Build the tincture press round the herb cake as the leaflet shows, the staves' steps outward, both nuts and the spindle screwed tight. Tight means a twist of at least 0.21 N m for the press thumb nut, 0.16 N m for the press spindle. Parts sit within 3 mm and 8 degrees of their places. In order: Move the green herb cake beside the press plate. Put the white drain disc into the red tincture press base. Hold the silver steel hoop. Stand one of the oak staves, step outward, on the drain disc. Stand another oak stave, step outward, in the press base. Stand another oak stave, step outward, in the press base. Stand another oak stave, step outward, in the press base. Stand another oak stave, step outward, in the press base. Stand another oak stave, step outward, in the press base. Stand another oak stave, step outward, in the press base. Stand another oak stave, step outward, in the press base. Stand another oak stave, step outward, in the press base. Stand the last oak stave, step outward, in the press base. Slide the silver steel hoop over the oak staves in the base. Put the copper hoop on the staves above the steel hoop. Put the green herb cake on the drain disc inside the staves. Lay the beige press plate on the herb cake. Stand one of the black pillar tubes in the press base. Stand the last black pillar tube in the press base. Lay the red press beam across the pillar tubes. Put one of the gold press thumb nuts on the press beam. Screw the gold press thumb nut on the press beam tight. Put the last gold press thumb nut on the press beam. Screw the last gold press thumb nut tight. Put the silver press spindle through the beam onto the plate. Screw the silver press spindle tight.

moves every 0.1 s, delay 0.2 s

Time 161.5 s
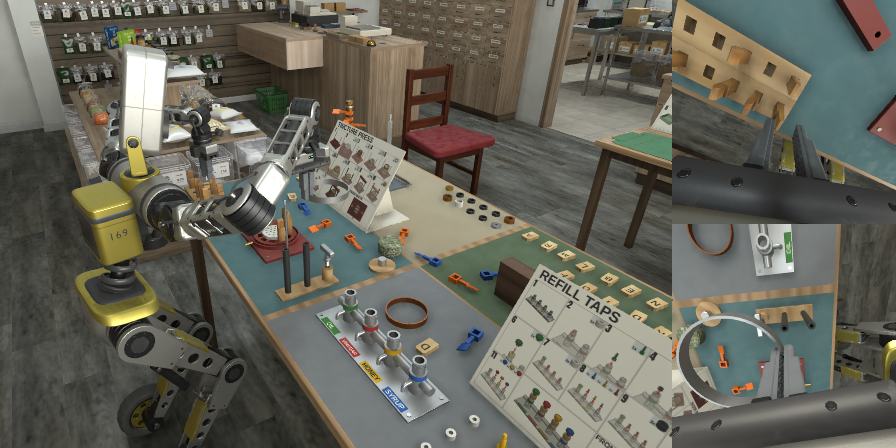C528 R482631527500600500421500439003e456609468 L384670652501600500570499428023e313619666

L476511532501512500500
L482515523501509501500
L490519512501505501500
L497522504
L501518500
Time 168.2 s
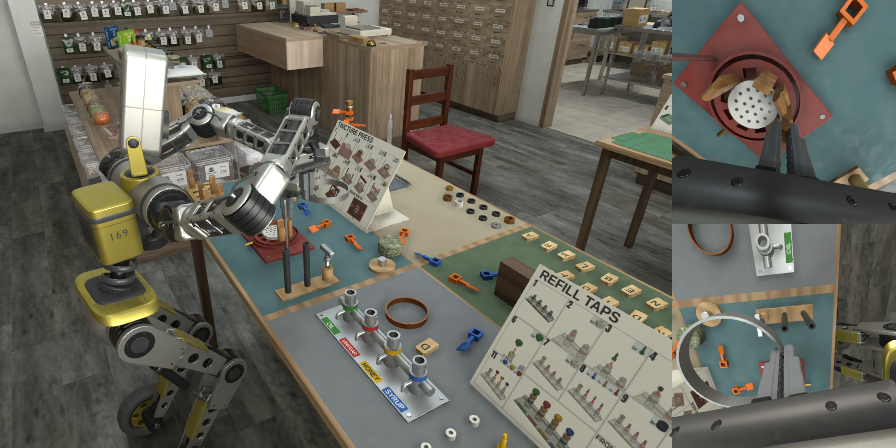C528 R482631527500600500421500439003e456609468 L462678591500600500592500460008e397610622

L500502500
L500502500
L500503500
L500503500
L500503500
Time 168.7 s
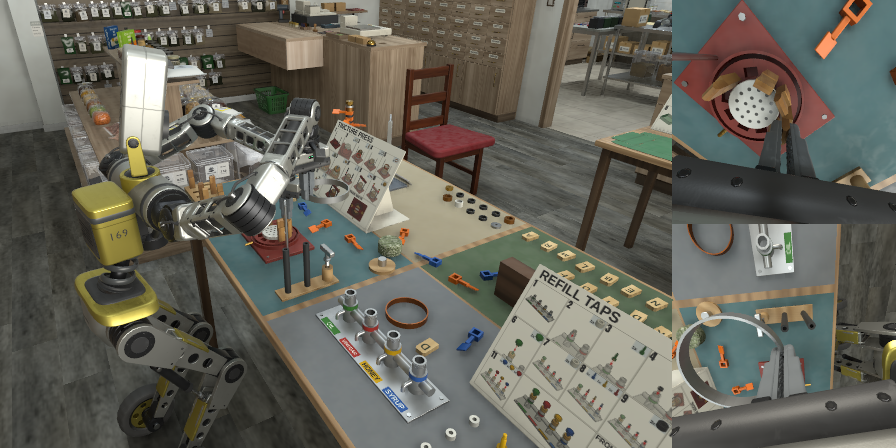C528 R482631527500600500421500439003e456609468 L461679591499600500592500460008e398610622

hold
hold
hold
L499503501
L499505501
L499505500
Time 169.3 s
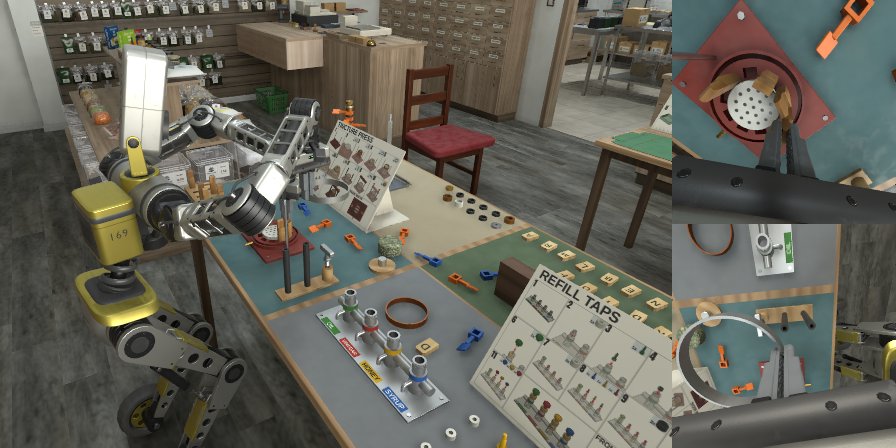C528 R482631527500600500421500439003e456609468 L461680591500600500592500460008e398611622

L500504500
L500504500501500500500
hold
L500504500
hold
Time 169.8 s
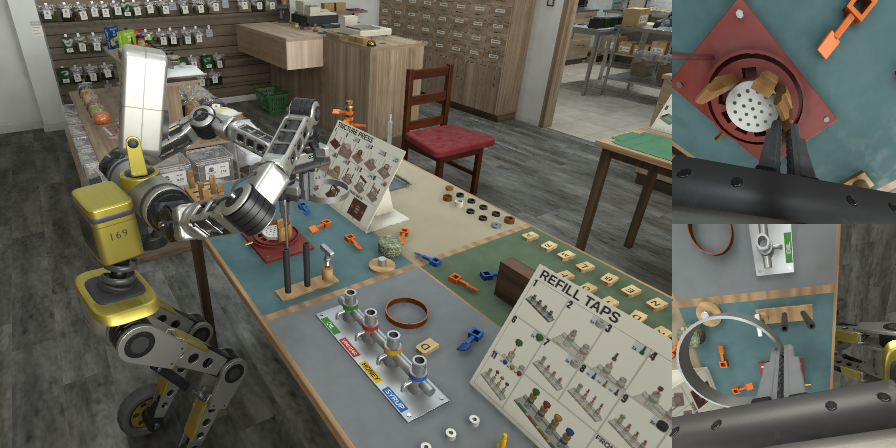C528 R482631527500600500421500439003e456609468 L461682591500600500592500460008e398612623

hold
L500502500500500500515
L499501500
hold
L500499500
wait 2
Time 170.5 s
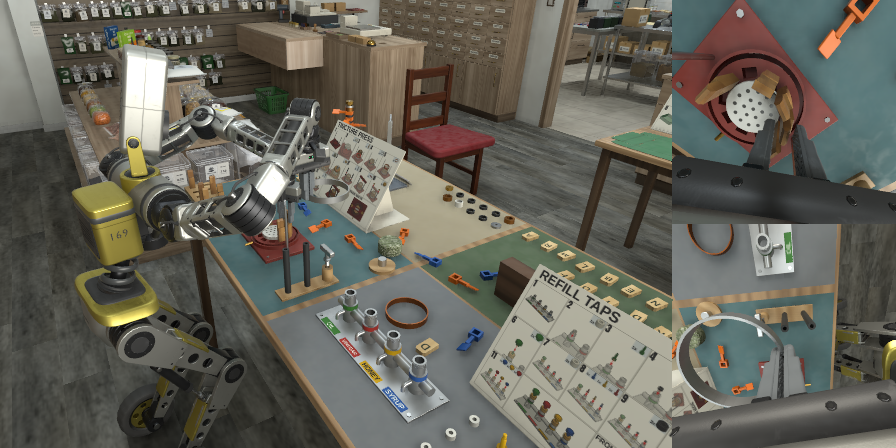C528 R482631527500600500421500439003e456609468 L461682591500600500592500460023e398612623

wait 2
L499492500
L499483499
L498471499
L495463497
L483466494500502500500
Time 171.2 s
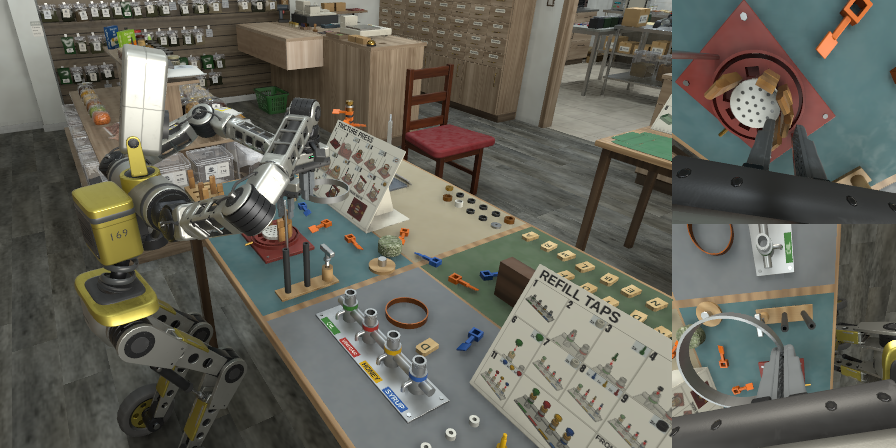C528 R482631527500600500421500439003e456609468 L460677591500600500592500460023e397610623

L470475491500505500500e481475508
L461483491500507500500
L458487495500507501500
L460492508500506501500
L464496522500506501500
